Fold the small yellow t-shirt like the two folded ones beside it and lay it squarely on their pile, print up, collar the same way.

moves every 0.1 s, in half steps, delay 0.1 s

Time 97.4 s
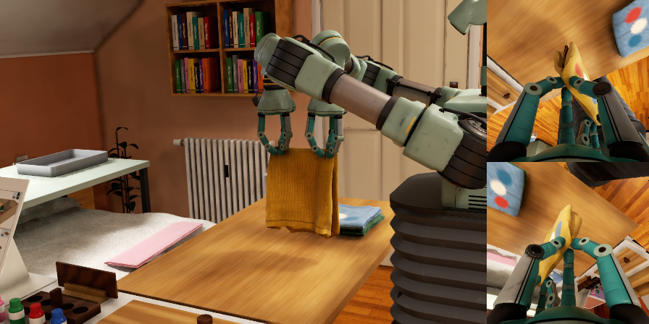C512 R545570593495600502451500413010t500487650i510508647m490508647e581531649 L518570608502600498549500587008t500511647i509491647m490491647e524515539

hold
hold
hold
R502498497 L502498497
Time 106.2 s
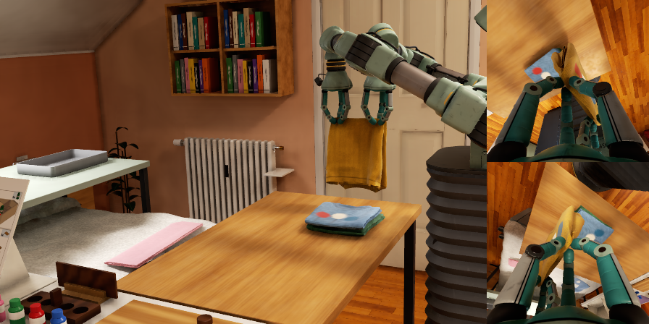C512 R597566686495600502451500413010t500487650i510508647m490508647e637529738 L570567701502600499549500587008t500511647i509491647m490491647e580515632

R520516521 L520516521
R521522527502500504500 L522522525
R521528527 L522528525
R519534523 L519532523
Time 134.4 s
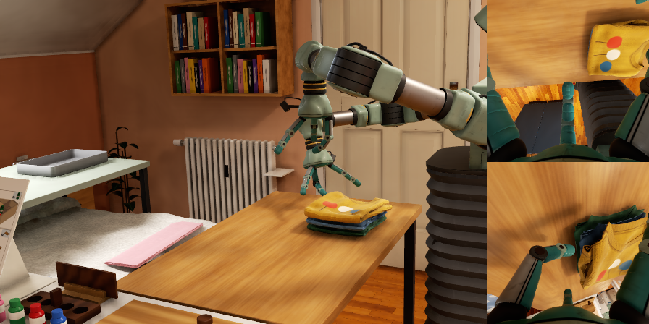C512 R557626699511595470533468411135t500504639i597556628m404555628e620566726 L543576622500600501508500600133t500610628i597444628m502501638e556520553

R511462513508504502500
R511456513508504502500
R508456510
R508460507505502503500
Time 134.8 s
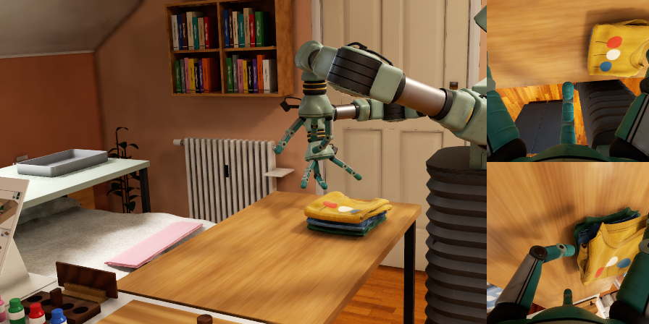C512 R558620702509596474532472409135t500504639i597556628m404555628e622562729 L543576622500600501508499600133t500610628i597444628m502501638e556520553

R505468503503502502500
R504476500
hold
hold
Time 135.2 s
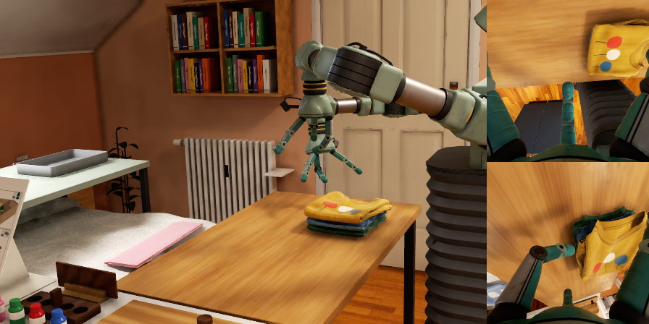C512 R558616702508597475531474409135t500504639i597556628m404555628e623559730 L543576622500600501508499600133t500610628i597444628m502501638e556520553

hold
hold
R506494501t500485506i476486516m523486516 L506498501500498500500
R508492502502502501500t500452509i452472519m547473519 L508500502
R512486507t500437508i463479516m537479516 L512502503499496502500
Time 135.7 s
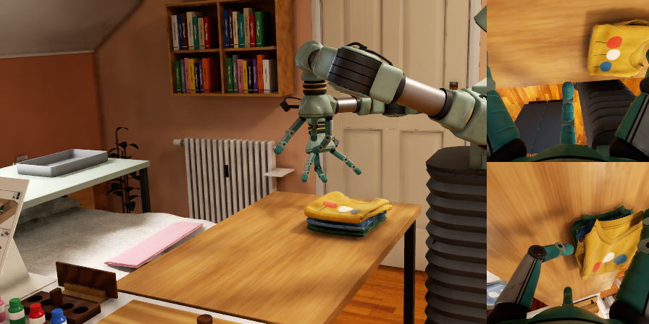C512 R559615702508597475531474409111t500488645i577544641m422545641e623559731 L543576623500600501507500600133t500610628i597444628m502501638e556521553

R515480509504506500500t500442503i486492505m514492505 L519504504501496503500
R522472513504506500500t500454498i510506500m490506500 L525506505501492503500
R528466516506508501500t500474498i513508500m487507500 L533510508502490504500
R534460520506510501500 L538512511502488504500
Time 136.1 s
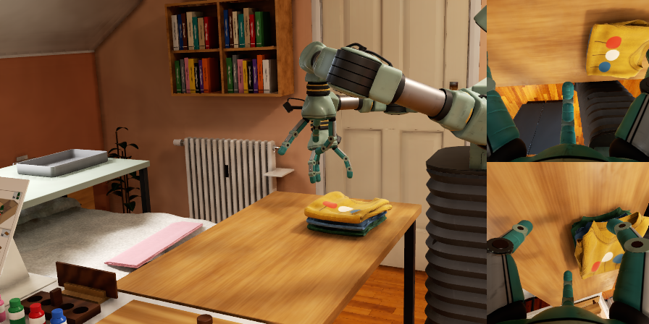C512 R560612704508597477529476407135t500426648i566538647m434538647e625557732 L545577623499600501505499600133t500610628i597444628m502501638e556521553

R540454523508512502500t500496499 L546516513502486504500
R545446527510514503500 L553520517503484507500
R548442529511516502500t500499500 L559524519503482507500
R550438530512518503500 L566528523505480508500
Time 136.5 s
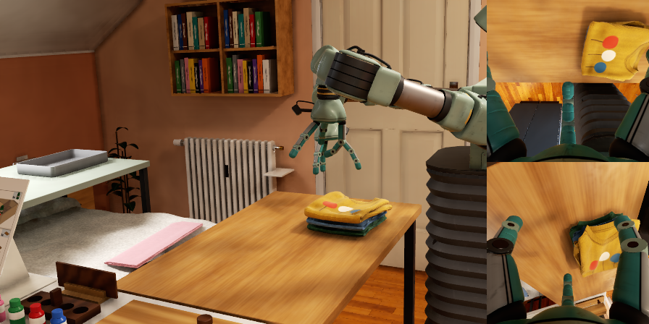C512 R566606707505598481523481405142t500418646i571541647m429541647e630554737 L552580625496600502497498600133t500610628i597444628m502501638e555522554

R552438531512520503500 L569530525505478508500
R550442530512520503500 L573532529505476508500
R548446529512520503500 L575534530504476509500
R545450527511520502500 L577536534504478509500
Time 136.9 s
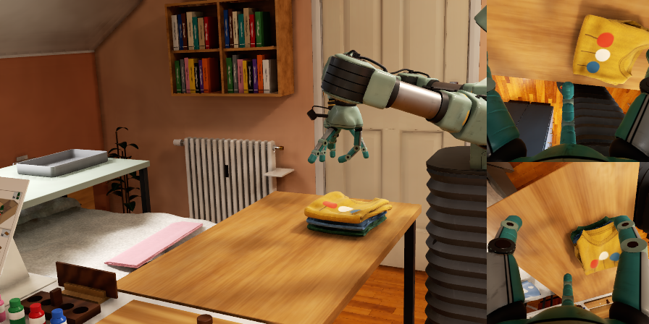C512 R573597712502599487513487402142t500418647i571541647m429541647e637548743 L562585629491600503485496599133t500610628i597444628m502501638e554524557

R541456524509518501500 L578536537504478509500
R537458524507518500500 L579536540502478508500
R536462521505518499500 L579536542502478508500
R534462520505518499500 L580536545502480508500
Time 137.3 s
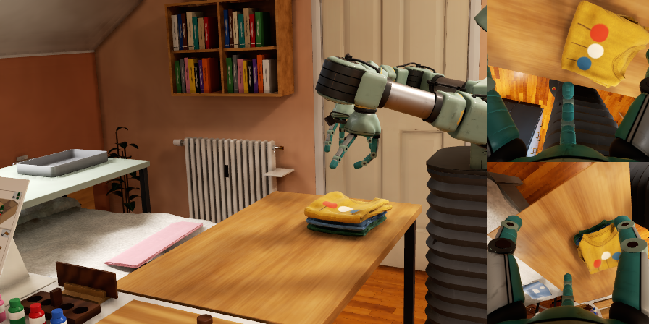C512 R579590716500600492503492400142t500418647i571541647m429541647e643543746 L573591635486599503474493596133t500610628i597444628m502501638e552526568

R534466520505518499500 L582538546502480508500
R533466519507518500500 L581540548502480508500
R531468518507518500500 L579542547502480508500
R529470515507518500500 L576544545502478508500
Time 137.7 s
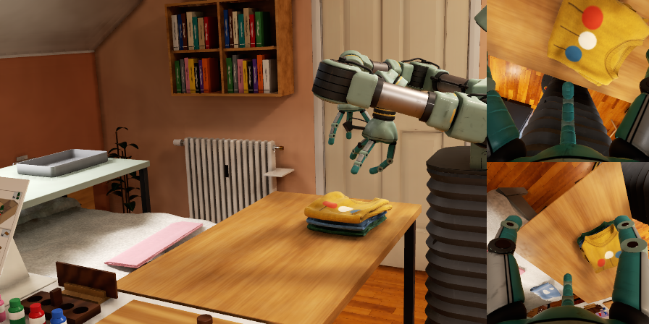C512 R584585720500600495493495400142t500418647i571541647m429541647e648540748 L585597642481598502464491593133t500610628i597444628m502501638e552528586

R527472514505518499500 L572546543502478508500
R523472512505518499500 L567550540503480511500
R522474511505518499500 L561552538501480510500
R518474508504518500500 L554554534502484508500
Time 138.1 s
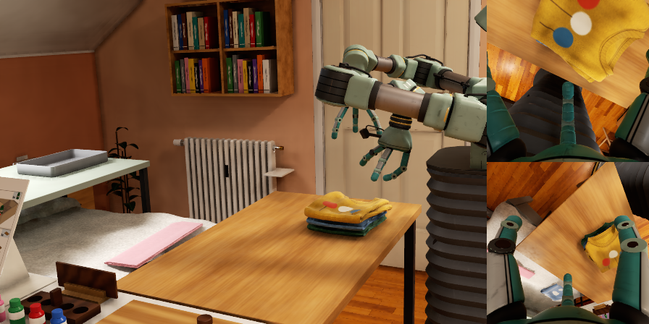C512 R588581723500600498484498401142t500418647i571541647m429541647e651537749 L596604649476597500454488588133t500610628i597444628m502501638e555532605

R515476506503516499500 L546556528500486507500
R511480504502516501500 L538554522501488505500
R510482503500514500500 L533554519501490505500
R509484501500514500500 L526548515501492505500
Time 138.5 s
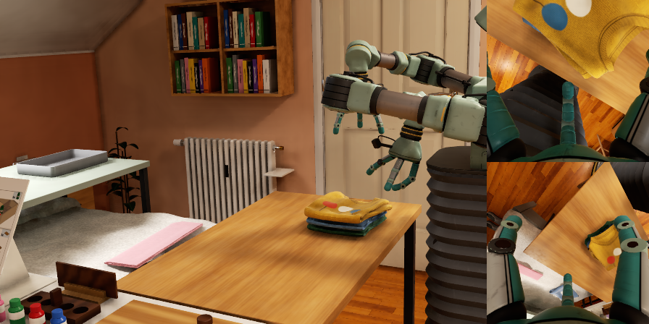C512 R590578724500600500475500403142t500418647i571541647m429541647e654535750 L603613654472596498448486584133t500610628i597444628m502501638e561538620

R507486500500512500500 L522544513501494505500
R507488500500510500500 L517536510500494504500
L515528506
R503492499500504500500 L510520503
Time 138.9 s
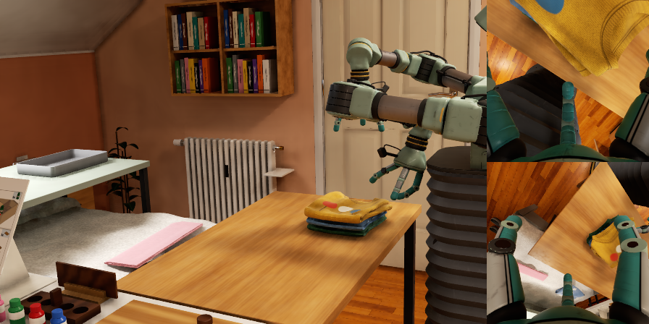C512 R592576725500600500469500405142t500418647i571541647m429541647e655534750 L606621657469595497445485582133t500610628i597444628m502501638e565545628

R501494498500504500500 L506512501502498501500
hold
R502496497 L503502499
hold
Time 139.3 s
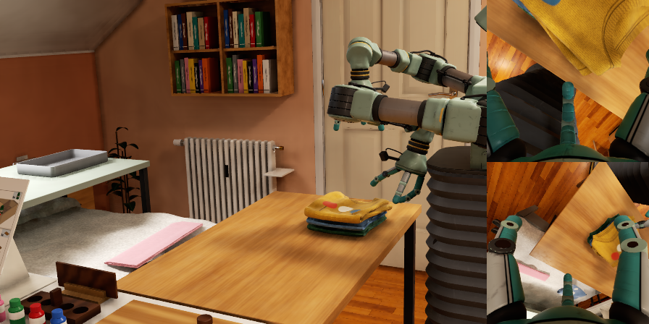C512 R592576725500600500467500406142t500418647i571541647m429541647e655534750 L607622657469595497444484582133t500610628i597444628m502501638e566546629

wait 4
L500498496
R499496495 L499498495
hold
R500496493 L499498495
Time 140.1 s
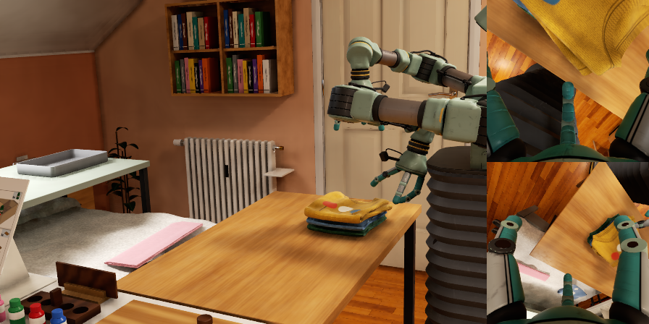C512 R592576725500600500467500406142t500418647i571541647m429541647e655534750 L607623657469595497444484582133t500610628i597444628m502501638e566546629

hold
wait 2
L501500498
L502504497
L500508496
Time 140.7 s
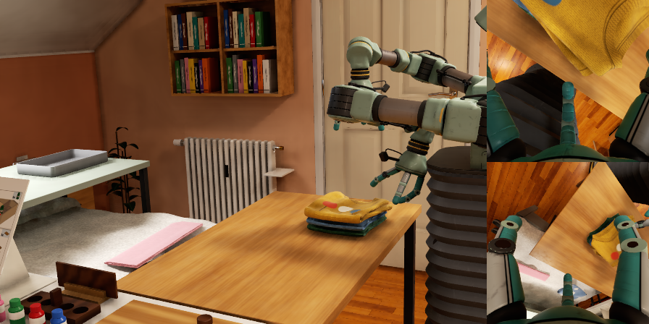C512 R591576724500600500467500406142t500418647i571541647m429541647e655534750 L607623657469595497444484582133t500610628i597444628m502501638e565546629

L498514496
L495518497
L492520498
L489520498
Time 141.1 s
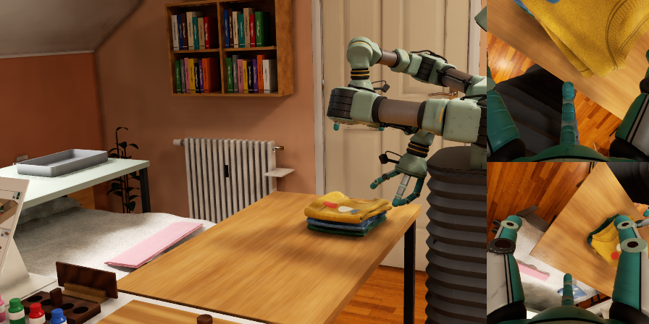C512 R591576724500600500467500406142t500418647i571541647m429541647e655534750 L606625657469595497444484582133t500610628i597444628m502501638e565548629

L486516501
L481512505499500502500
L477506507
L474502508
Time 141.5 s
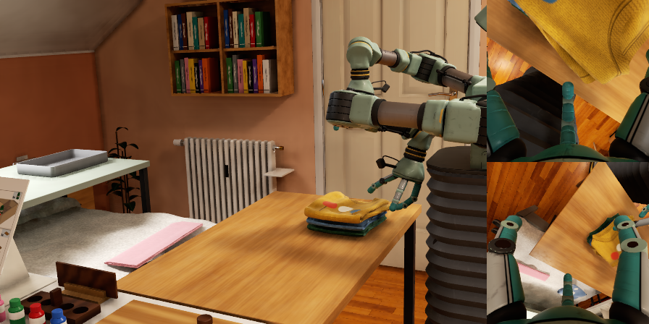C512 R591576724500600500467500406142t500418647i571541647m429541647e655534750 L604628657469595497444484582133t500610628i597444628m502501638e564550628

L474498508501500503500
L474498508501500503500
L475498511
L475498511501500503500
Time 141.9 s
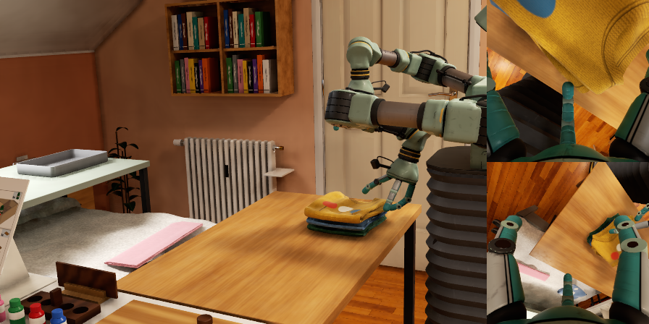C512 R591576724500600500467500406142t500418647i571541647m429541647e655534750 L600628659468595497445484582133t500610628i597444628m502501638e563549626

L475496511501500503500
L476496509
L479496508
L485496505
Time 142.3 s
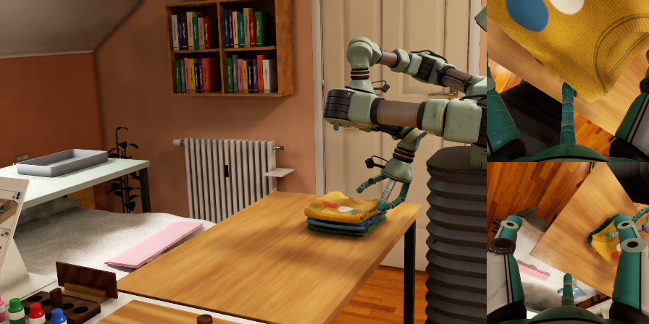C512 R591576724500600500467500406142t500418647i571541647m429541647e655534750 L596628661467594497445483582133t500610628i597444628m502501638e562548625

L491496504499500502500
hold
hold
hold
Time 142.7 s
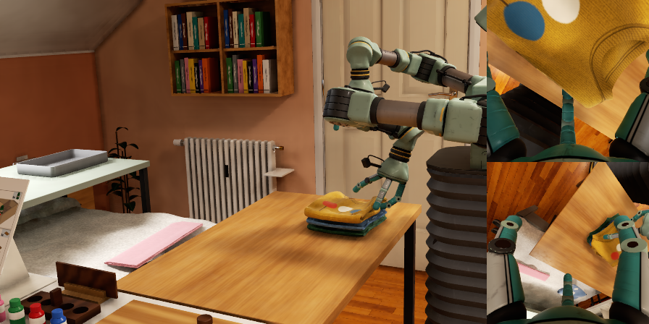C512 R591576724500600500467500406142t500418647i571541647m429541647e655534750 L594628662466594496445483582133t500610628i597444628m502501638e562547625

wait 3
L504498498
L508498498
L515498498
L523498497
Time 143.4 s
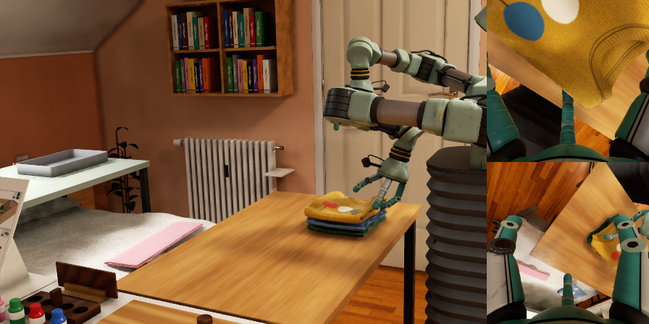C512 R591576724500600500467500406142t500418647i571541647m429541647e655534750 L595628662466594496445483582133t500610628i597444628m502501638e563547625

L531498495
L538498495
L544496493501500498500
L546494493502500497500
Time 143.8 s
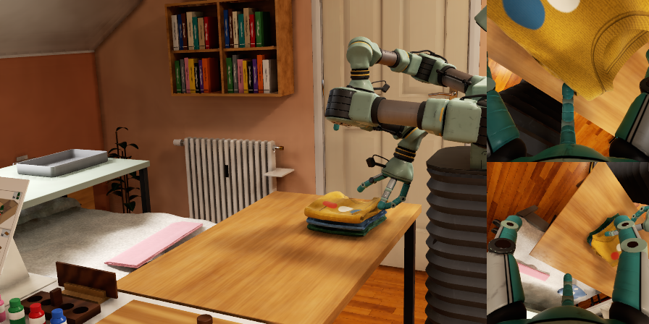C512 R591576724500600500467500406142t500418647i571541647m429541647e655534750 L598628662466594496445483582133t500610628i597444628m502501638e564548627

L544488493501500494500
L539482493501500494500
L527476493501500494500
L516470493501502494500
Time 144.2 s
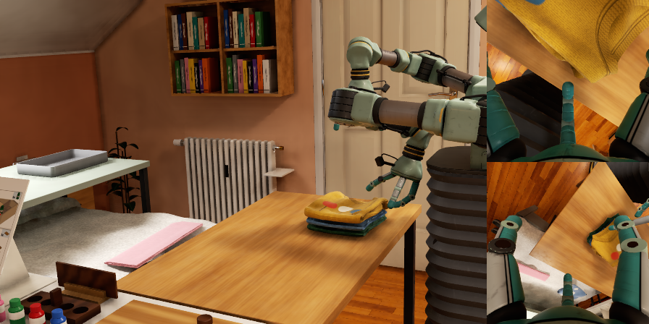C512 R592576724500600500467500406142t500418647i571541647m429541647e655534750 L605627661468595497444484582133t500610628i597444628m502501638e566549630

L506466494500502493500
L501460494500504493500
L500456493500504493500
L499452490501504494500
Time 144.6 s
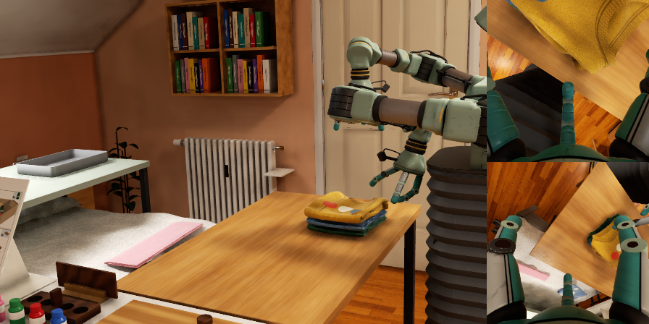C512 R591576724500600500467500406142t500418647i571541647m429541647e655534750 L607622660471596497445486582133t500610628i597444628m502501638e566546629

L499454490501502494500
L497456489501502494500
L496466491
L498476492
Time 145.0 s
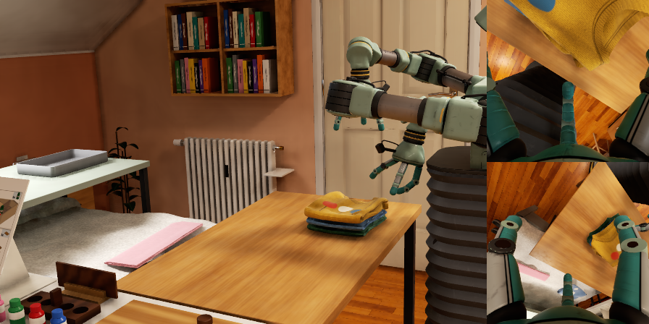C512 R591576724500600500467500406142t500418647i571541647m429541647e655534750 L607616659474597498446487583133t500610628i597444628m502501638e564542625

L499486495
R501498498
hold
hold
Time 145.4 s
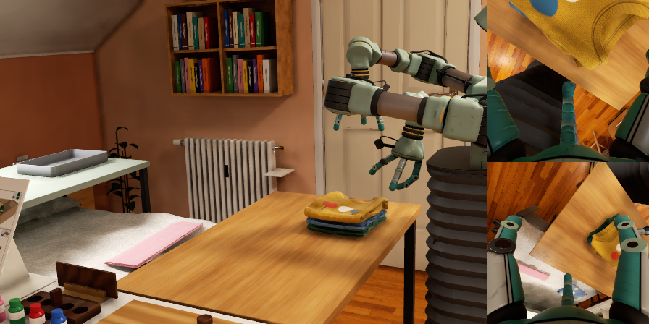C512 R591576725500600500467500406142t500418647i571541647m429541647e655534750 L606613659476597499446488583133t500610628i597444628m502501638e563540624

hold
L499494495501502498500t500489508i477513515m482489508
L497488493499504497500t500470518i470517519m434461509
L492478490500508496500t500474517i478513516m439465511
L485470486500510493500i490506507m446469500
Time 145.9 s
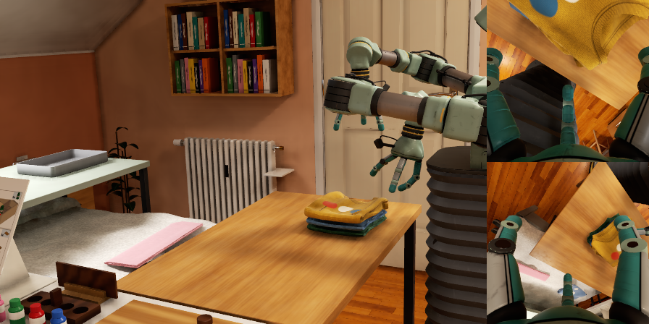C512 R591576725500600500467500406142t500418647i571541647m429541647e655534750 L606612659476597499446488583124t500599636i581453639m485491647e562540623

L475458483502516489500m473485494
L468448479501520487500
L460436474501524482500
L453428470501528479500
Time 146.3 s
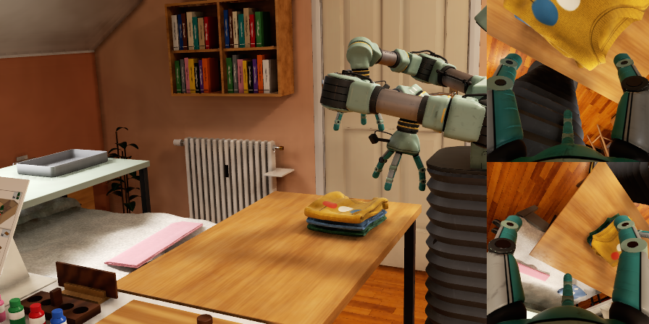C512 R591576725500600500467499406142t500418647i571541647m429541647e655534750 L603607657481598500452490587142t500582647i571459646m431461647e559537616

L448426467502530478500m499499500
L443426466502530478500
L442428465500530481500
L440430464499528486500
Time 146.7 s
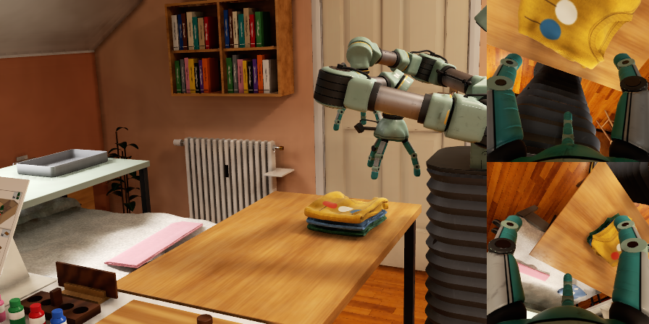C512 R591576724500600500467500406142t500418647i571541647m429541647e655534750 L594595652494600503467495594142t500582647i571459646m429459646e552531595

L440432464498528492500
L438436463498526496500
L435438464497526498500
L434440463496524500500
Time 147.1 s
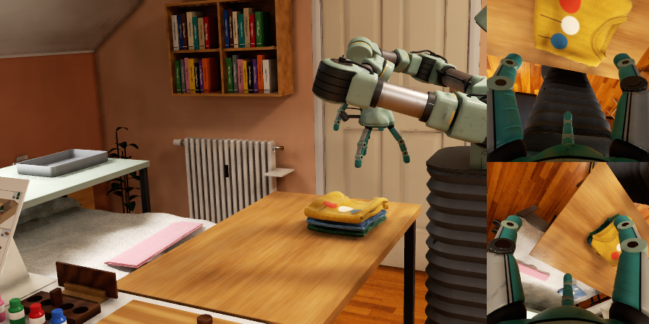C512 R591576724500600500467500406142t500418647i571541647m429541647e655534750 L586586647499600503479497598142t500582647i571459646m429459646e552527585

L435444464496522500500
L438450468497520501500
L447460471497518501500
L458468477497514501500
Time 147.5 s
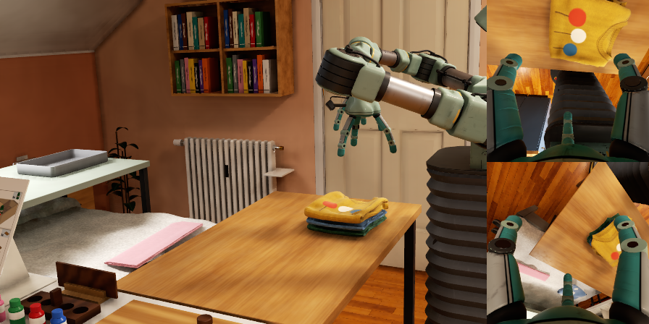C512 R591576724500600500467500406142t500418647i571541647m429541647e655534750 L576578642500600501491499600142t500582647i571459646m429459646e553521575

L469478482497510501500
L479484488500506500500
L490490494500504500500
L496494495
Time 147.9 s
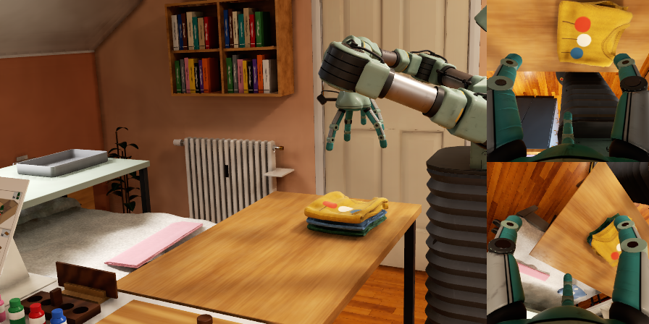C512 R591576724500600500467500406142t500418647i571541647m429541647e655534750 L569574639500600500498500600142t500582647i571459646m429459646e554519570

hold
hold
hold
hold
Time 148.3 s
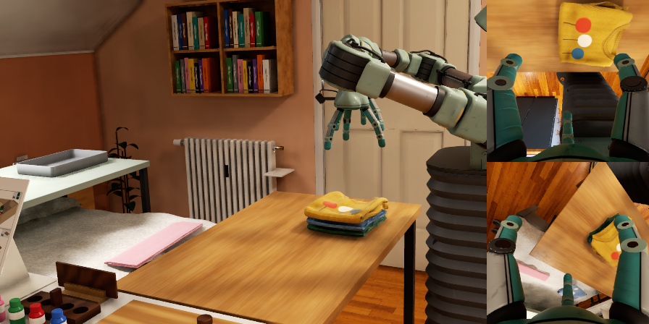C512 R591576724500600500467500406142t500418647i571541647m429541647e655534750 L569573639500600500499500600142t500582647i571459646m429459646e554519570

hold
hold
hold
hold
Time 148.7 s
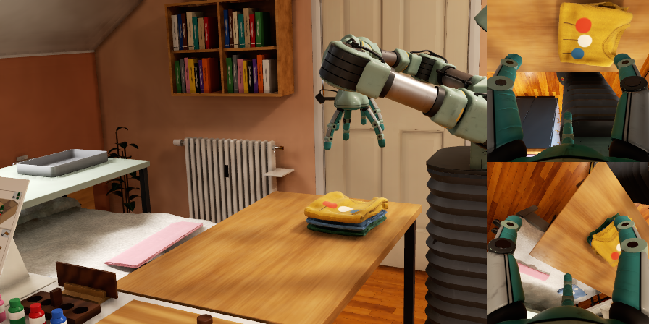C512 R591576724500600500467500406142t500418647i571541647m429541647e655534750 L569573639500600500499500600142t500582647i571459646m429459646e554519570

hold
hold
hold
hold
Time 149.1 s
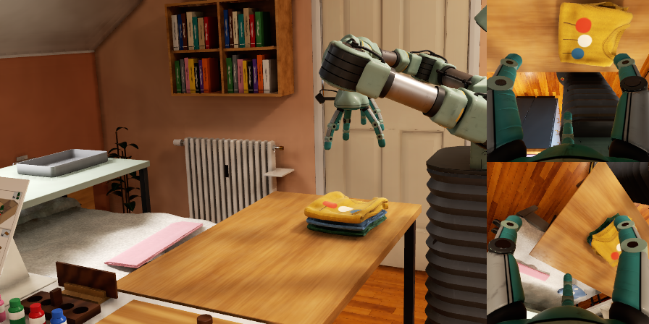C512 R591576724500600500467500406142t500418647i571541647m429541647e655534750 L569573639500600500499500600142t500582647i571459646m429459646e554519570

done
